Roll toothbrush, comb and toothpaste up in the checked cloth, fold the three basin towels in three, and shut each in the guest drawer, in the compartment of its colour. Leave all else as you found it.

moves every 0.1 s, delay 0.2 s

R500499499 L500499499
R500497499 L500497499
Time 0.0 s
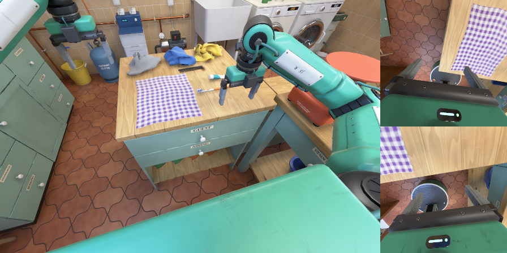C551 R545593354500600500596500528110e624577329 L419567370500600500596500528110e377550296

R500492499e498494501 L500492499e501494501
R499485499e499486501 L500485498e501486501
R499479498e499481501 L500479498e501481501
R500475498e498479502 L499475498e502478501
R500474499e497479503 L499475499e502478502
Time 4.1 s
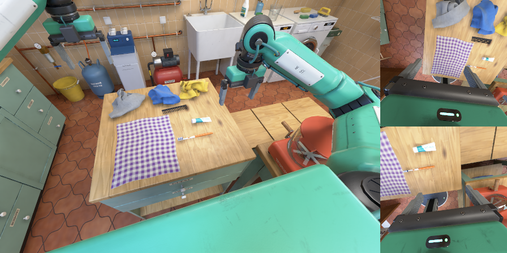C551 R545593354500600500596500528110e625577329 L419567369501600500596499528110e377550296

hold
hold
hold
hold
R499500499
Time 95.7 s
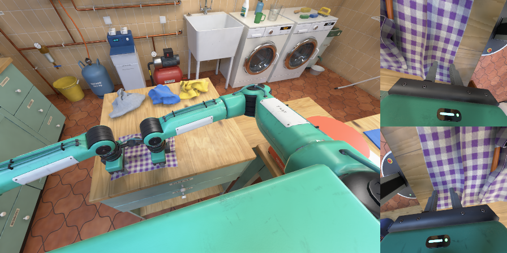C551 R471651321500600499480500598031e559588349 L434651313501600500524500403031e357591261

R501504499 L501504498
L501502499
hold
hold
R501502499500500500497 L501501499500500500497
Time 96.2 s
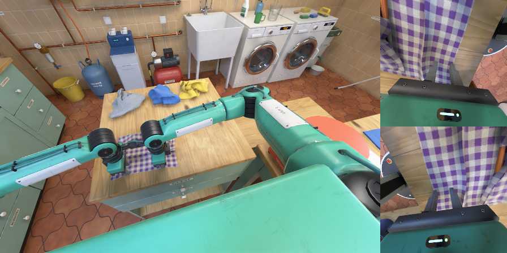C551 R471654321500600500480500598031e559590349 L434654313501600500524500403031e357592261

hold
R501502499500500500497 L501501499500500500497
hold
R502502500500500500497 L500501500500499500497
hold
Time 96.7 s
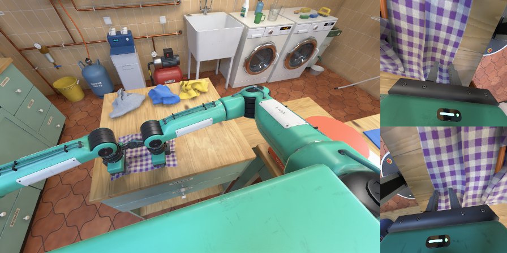C551 R471654321500600500480500598026e559590349 L434654313501600500524499403026e357592261

R501502500500500500497 L500501500500500500497
hold
R501502500501500500497 L501501499500500500497
hold
R501502499500500500497 L501501499500500501497
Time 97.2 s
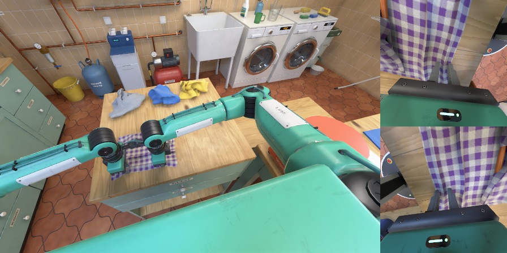C551 R471654321500600500480500598018e559590349 L434654313501600499525499403018e357592261

hold
R501502500500500500497 L500501500500500500497
hold
R501502500500500500497 L500501499500500500497
hold
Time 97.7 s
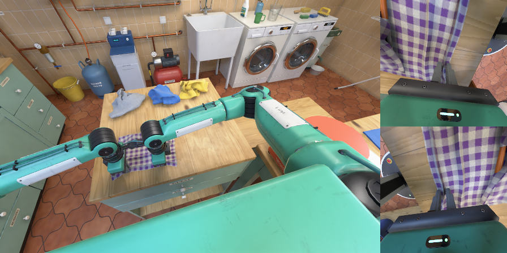C551 R471654321500600500480500598012e559590349 L434654313500600499525499403012e357592262

R502502500500500500497 L500501499500500500497
hold
R501502500501500500497
hold
hold
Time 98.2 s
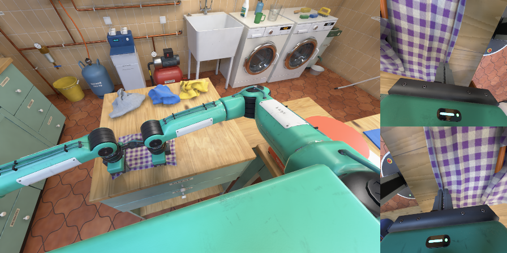C551 R471654321500600499480500598002e559590349 L434654313501600499524499403002e357592262

hold
hold
R501502500500500500507
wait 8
R501501500500500500490
L501500499
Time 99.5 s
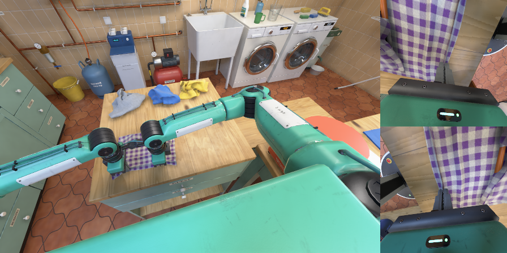C551 R471654321500600500480500598002e559590349 L434654313501600499525499403002e357592261

R501500500
hold
hold
R501496501e499493502 L500495500
R501490502e500490503 L500490502500501500500
R500483503e500490503 L499483504
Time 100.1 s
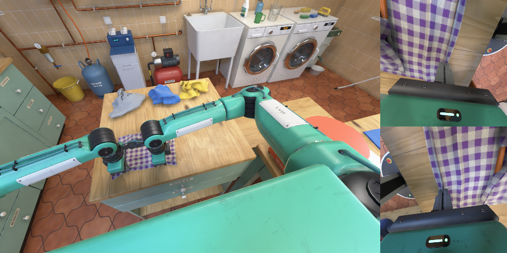C551 R471654321500600500480500598002e559590349 L434654313501600499525499403002e357592261

R500479504500499500500 L499478504501502500500
R500477506 L499476505
R500477507 L498477507500501501500
R499479511 L498479511
R499481515 L498481515500501500500
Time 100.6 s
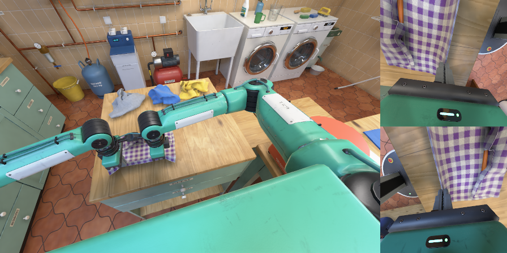C551 R471644323500600500479500598002e559584351 L434644315501600500522500402002e356588263

R498483516 L497482517
R498483516 L497483516
R498483517 L497483516
R498484517499499499500 L496485517499500500500
R497487518 L496488519498500500500
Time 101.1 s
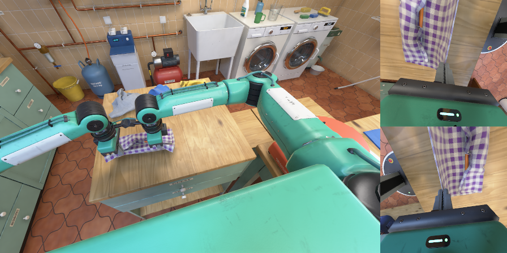C551 R469634332500600500479500598002e560578352 L432634323501600500521500402002e357583267

R496490520498500499500 L496490520497500500500
R497492521497501499500 L496491520497500500500e508492515
R497493521497500500500 L496492521497500500500
R497492521497500500500 L496493521497500500500
R497493522497500499500 L496494521497500500500
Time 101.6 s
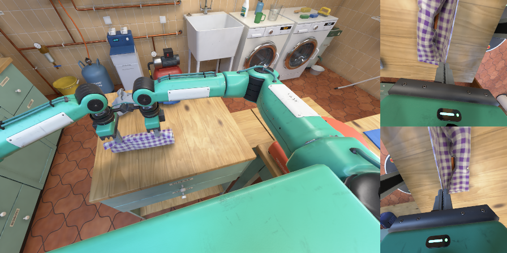C551 R467629342501600495479505598002e559574353 L430629334502600495521495402002e360580273

R497497521497500499500 L496497521497500500500
R497502521497500499500 L496501520497500499500
R497504520496500499500 L496504520496500499500
R497505521496500499500e491501499 L495505521496500500500
R497506521497500499500e489501499 L495506521497500500500
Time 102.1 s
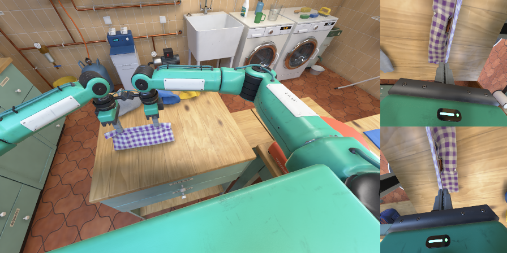C551 R465627354503599489479512597002e557573353 L427627346504599489521488403002e365578280

R497507521497500499500e487501499 L496507520497500500500
R497510519498500499500 L496510518497500500500
R497513517498500499500 L496512517498500500500
R498516515498500500500 L497515515499500500500
R499517513499500500500 L497516514499500500500
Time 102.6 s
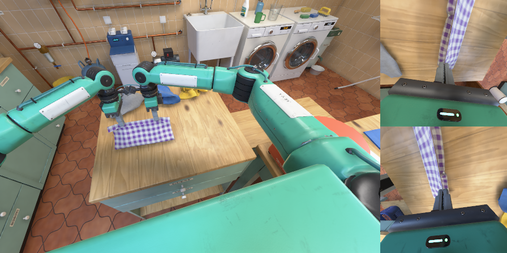C551 R462632365504598482479518596002e551574352 L425632357505598482521481404002e371579287

R499515510499500500500 L498514510499500500500
R500511507 L499510506499500501500
R500505504 L499505502
hold
R501499499500500499500 L500499499
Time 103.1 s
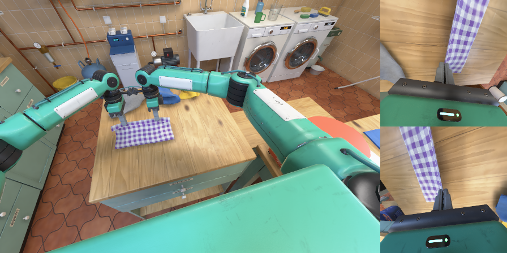C551 R461639371504598479479521595002e547578350 L423639363505598479521479405002e377582291

hold
R502500499
hold
hold
R501502501 L500502500
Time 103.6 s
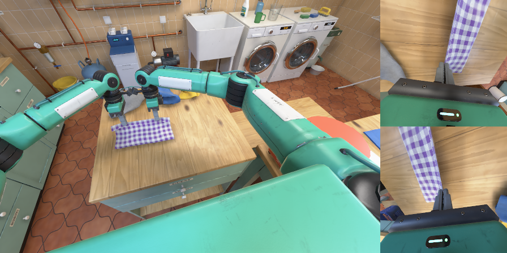C551 R461639371505598479479521595002e546578350 L423639363505598479521479404002e377582291

R501505503 L500505502
R500510505 L499510505
R500513506 L499513506
R500514506501500500500 L499514506
R500514504 L499513504501500500500
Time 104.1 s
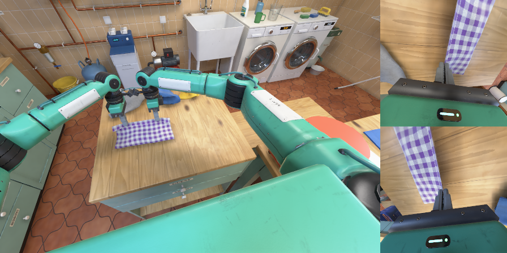C551 R460642373505598479479521595002e545579350 L423642365505598479521479404002e378583292

R501514501502500500500 L500514501502500501500e504504502
R501514499502500501500 L501514499502500501500e502504499
R502512499502500501500 L501511498502500501500e502505499
R502508499502500500500 L501508498502500500500e501504499
R501503499 L500504499
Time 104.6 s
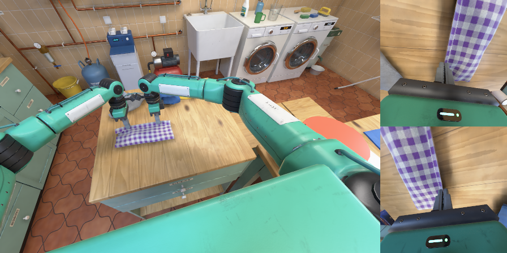C551 R460651375504598481479519596002e543583349 L423650366504598481521481404002e380586293

hold
hold
hold
hold
hold
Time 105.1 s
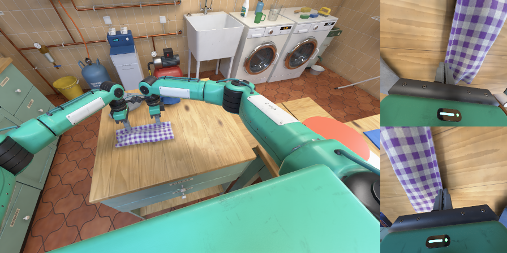C551 R460652375504598483479518596002e544584349 L423653366505598483521482404002e380587292

R501499499500500500514 L500498499500500501512
R501499499500500500512
L501499499
R501499499
hold
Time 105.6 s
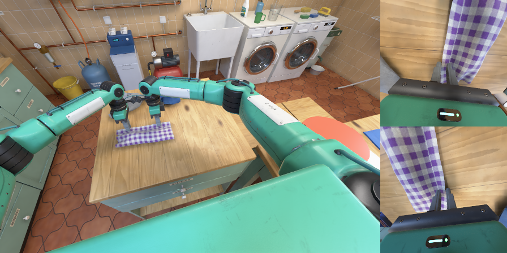C551 R460652375504598483479518596014e544584349 L423652366504598483521482404014e380587292

hold
hold
hold
hold
R501499498
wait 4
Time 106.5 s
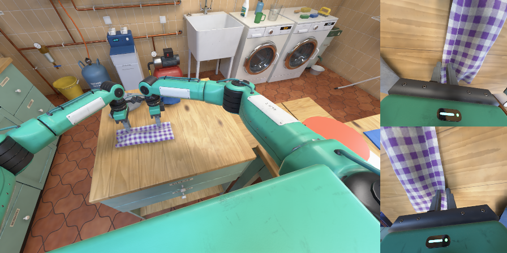C551 R460652374504598483479518596014e544584349 L423652366504598483521482404014e380587292

hold
R500495500501500501540 L500495500501500500536
R500491501501500501540 L500491502
R500487502502500500540 L499486503502499500500
R500483502503500500520 L498483503503498501500
R501479500504500501500 L495478502504496502500
R502477498505500502500e507486505 L492475501505494502500
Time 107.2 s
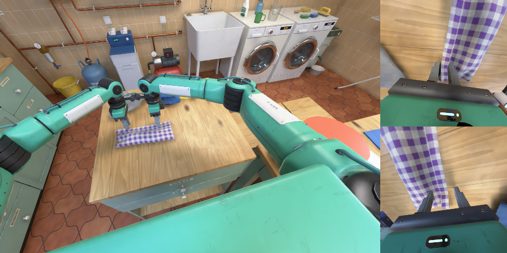C551 R460649375504599485479515597064e544582349 L422648367504599485522484404033e379586292

R503476497505500501500 L490473500505492501500
R504475495505500501500 L490472500505491501500
R504475495505500501500 L489472501505490502500
R504477495505500501500 L490473501505490502500
R503481496504500501500 L493478501504493502500
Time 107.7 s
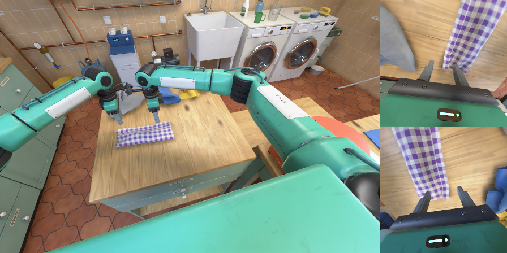C551 R461636374501600494479506598070e549575352 L417635368502600494535494406050e373580289

R502487497503500501500 L495485500502495501500
R501493498
L500497499
hold
hold
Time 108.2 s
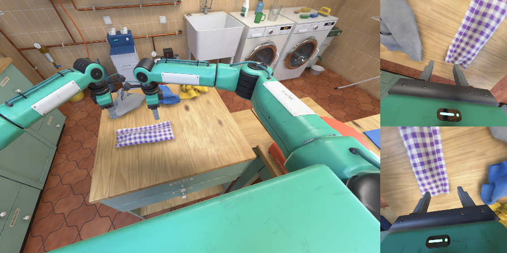C551 R462629373500600500479500598070e553571353 L414627369501600499545499410050e370576286

R501499499
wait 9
B498500500
B489500500
B474500500
B459500500
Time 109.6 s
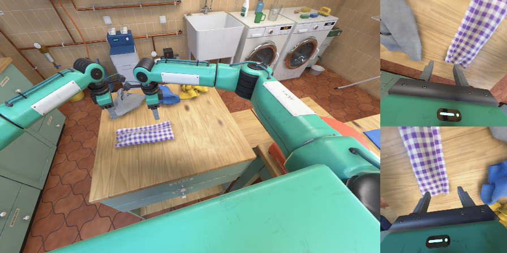C551 R462629373500600500479500598070e553571352 L414627369501600499544499410050e370576286

B449500500
B443500500
B442500500
B446500500
B454500500
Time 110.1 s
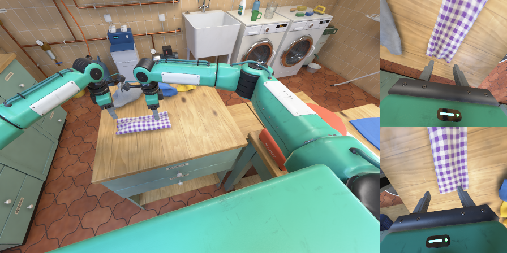C551 R462628373500600500479500598070e553571353 L414626369501600500544499410050e370576286

B465500500
B480500500
hold
L500501502500500500500
hold
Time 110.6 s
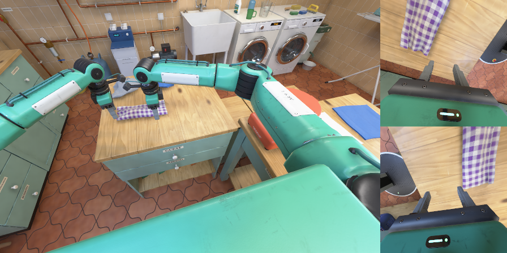C551 R461629374500600500479500598070e552571354 L413626370501600500544499410050e370577288

hold
L501496496
hold
hold
hold
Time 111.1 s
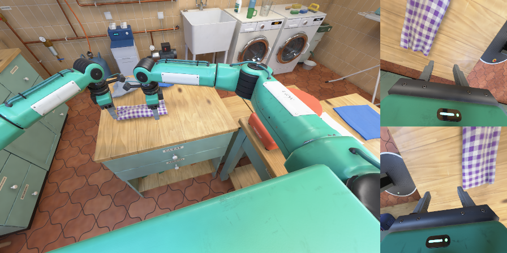C551 R462629373500600500479500598070e553571353 L414627369501600500544499410050e370576286

hold
hold
L504498490501497500500
L507498480502493500500
L511498469504488500500
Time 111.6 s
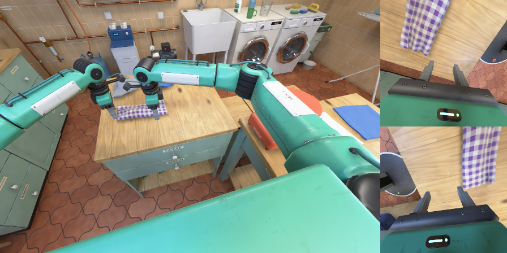C551 R462629373500600500479500598070e553571352 L414627369501600499544499410050e370576286

L514499461504485500500
L515499457504484500500
L515499457504483500500
L516499457505483500500e487505479
L516499457505483500500e489504481
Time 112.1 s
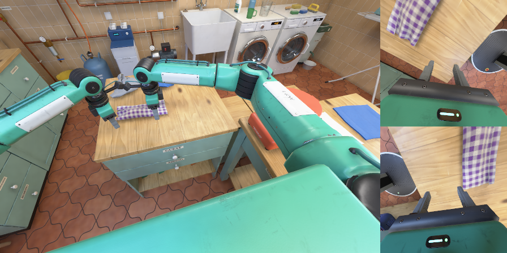C551 R462629373500600500479500598070e553571353 L419626353500600506563505422050e362580276

L516499457504483500500e491504484
L517500459504484499500
L519505468506485499500
L522510478508486499500
L526515488510487498500
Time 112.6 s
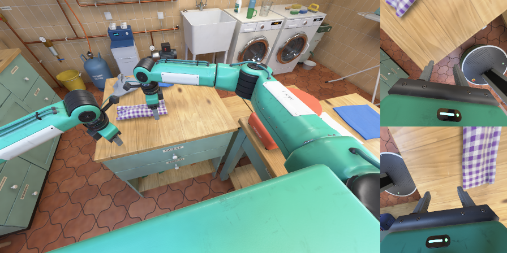C551 R462629373500600500479500598070e553571353 L427626330497599515584511446050e356582266

L529519496512488498500
L531520499512488498500
L531519498512488498500
L530519498513489498500
L529519498513489498500
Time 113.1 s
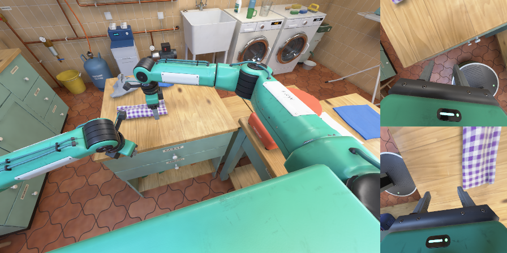C551 R462629373500600500479500598070e553571353 L441635325494594533594516472050e361593268

L529519498512488498500
L530519498512488498500e528528511
L530520499513489498500
L529521500513489498500
L528524503512490497500
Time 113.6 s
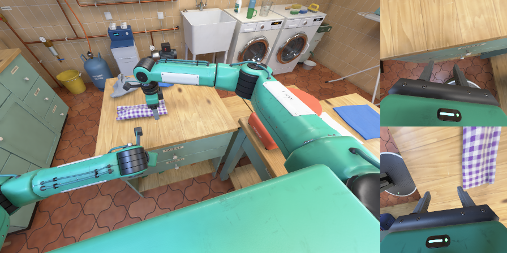C551 R462629373500600500479500598070e553571353 L457646324488585552599516497050e374609273

L527528507511492497500
L526532510511493497500e528522501
L526535513511494497500e528520501
L526535514510495497500e528520499
L525534513510495497500e529520497
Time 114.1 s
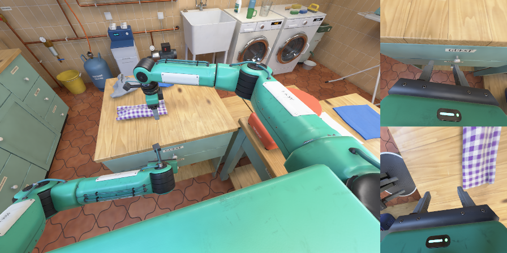C551 R462629373500600500479500598070e553571353 L471660327481572566598510518050e391624275

L520528510508496497500e524515498
L514520507505498498500
L507510504503499499500
hold
hold
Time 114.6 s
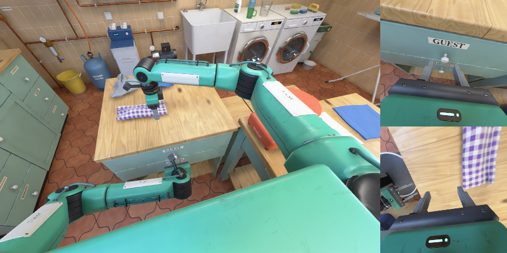C551 R461629373500600500479500598070e552571353 L483676333478562575596501527050e405633274

hold
hold
hold
L499500499
hold
hold
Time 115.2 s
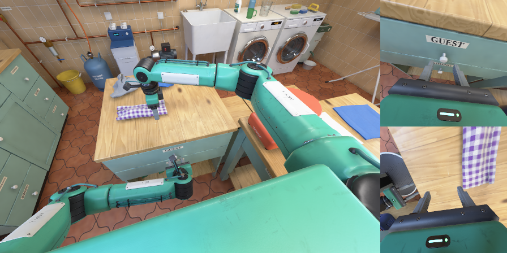C551 R462629373500600500479500598070e552571353 L483677334478561576596501527050e405633274

hold
L499502502
L498504505
L497508508
L496510511
L496511513
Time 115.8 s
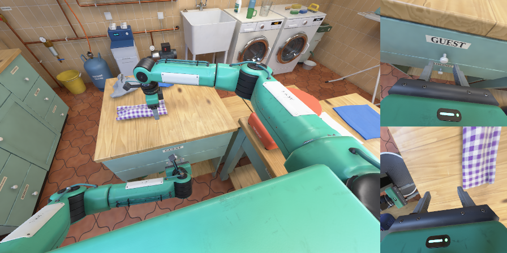C551 R462629373500600500479500598070e552571353 L482679336478561576596501527050e405633274

L496511513
L496512512e501497504
L496511511
L497508509
L498506506
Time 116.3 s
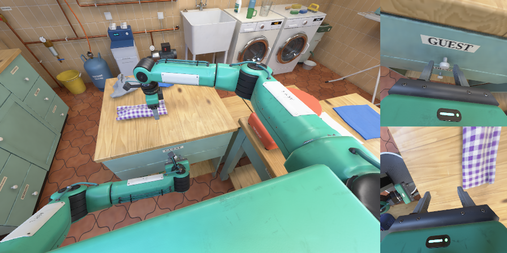C551 R462629373500600500479500598070e552571353 L480686343478561576596501527050e405633274

L499503503
hold
hold
L500499499500500500460
L500499499500500500460
L500499499500500500460
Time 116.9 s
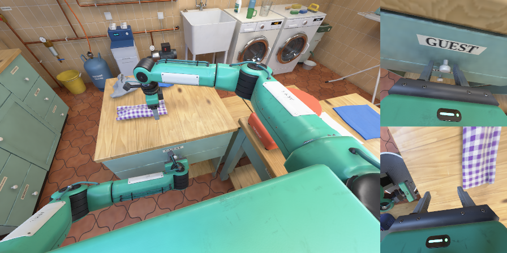C551 R462629373500600500479500598070e552571353 L479688345478561576596501527050e406633275

L498499499
hold
hold
hold
L498499497
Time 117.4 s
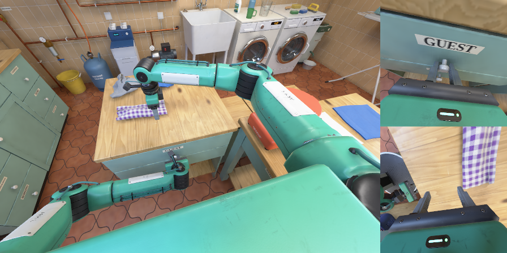C551 R462629373500600500479500598070e552571353 L480688345479562576596501527027e406633275

L499499495
L500499492
L501499488
L502499483
L503499479e500503496
L504499475e500504495
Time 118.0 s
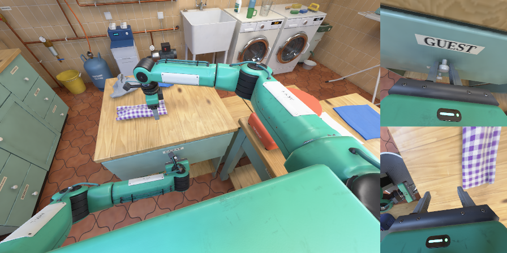C551 R461629373500600500479500598070e552571352 L480688343479561576596501527027e406634274

L505499473e501506493
L506499471e501507491
L506499470e502507490
L506499470e502507490
L506498470e502507490
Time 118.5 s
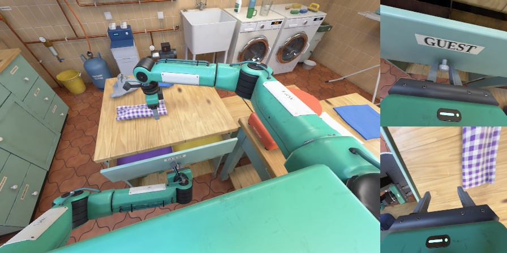C551 R462629373500600500479500598070e552571352 L484688331478561576596501527027e407636270

L506498470e503507490
L507498470e504507491
L506498470e504507491
L506499470e504507490
L506499470e504507490
